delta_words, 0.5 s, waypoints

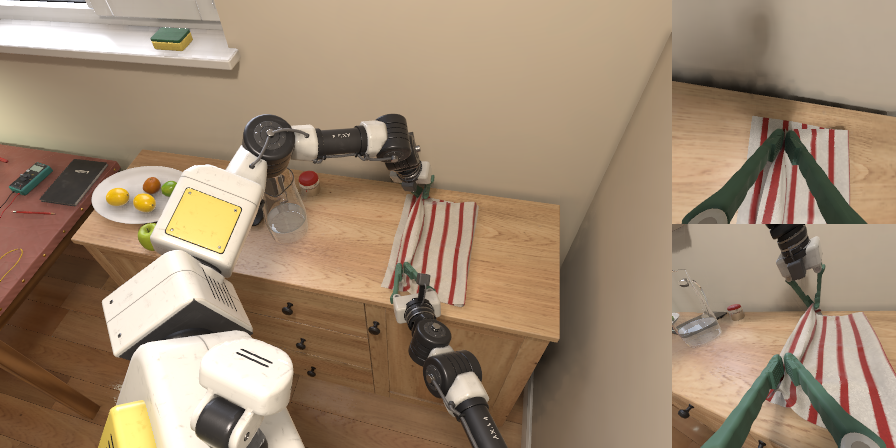R 63 977 648, -12 32 94, 99 0 13, 2. L 140 979 908, 28 91 31, 93 -17 -33, 2. Camera 1038, -8 77 64, 99 11 0

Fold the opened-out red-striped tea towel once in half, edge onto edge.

R left 14 down 34 away 4 tipnear 1 ccw 2 open 3 L left 15 down 35 away 5 tipaway 3 tipleft 8 close 2
